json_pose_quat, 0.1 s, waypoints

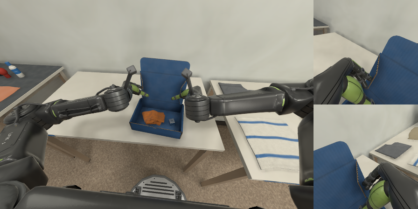R 498 -85 1008, 63 44 -64, 58 -81 0, 51, tips 8 -10 123, 16 60 128, 5 52 124, -12 48 121, -27 50 109. L 510 129 1003, 58 -51 -64, -66 -76 1, 42, tips 11 7 124, 24 -55 127, 5 -44 124, -12 -46 120, -28 -87 110. Base. Head 5 48. Camera 101 7 1354, 66 6 -75, 9 -100 0
{"right": {"position": [0.498, -0.085, 1.008], "rotation": [0.128, -0.863, -0.276, -0.403], "gripper": 0.051, "thumb": [0.008, -0.010, 0.123], "index": [0.016, 0.060, 0.128], "middle": [0.005, 0.052, 0.124], "ring": [-0.012, 0.048, 0.121], "little": [-0.027, 0.050, 0.109]}, "left": {"position": [0.510, 0.129, 1.003], "rotation": [0.151, 0.849, -0.316, 0.395], "gripper": 0.042, "thumb": [0.011, 0.007, 0.124], "index": [0.024, -0.055, 0.127], "middle": [0.005, -0.044, 0.124], "ring": [-0.012, -0.046, 0.120], "little": [-0.028, -0.087, 0.110]}, "base": [0.000, 0.000, 0.000], "head": [0.088, 0.839]}

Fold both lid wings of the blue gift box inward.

{"right": {"position": [0.494, -0.097, 1.008], "rotation": [0.126, -0.864, -0.273, -0.404], "gripper": 0.050, "thumb": [0.007, -0.010, 0.123], "index": [0.016, 0.059, 0.128], "middle": [0.006, 0.052, 0.124], "ring": [-0.012, 0.048, 0.122], "little": [-0.028, 0.051, 0.109]}, "left": {"position": [0.513, 0.142, 1.003], "rotation": [0.162, 0.840, -0.339, 0.391], "gripper": 0.041, "little": [-0.027, -0.087, 0.110]}, "head": [0.099, 0.837]}
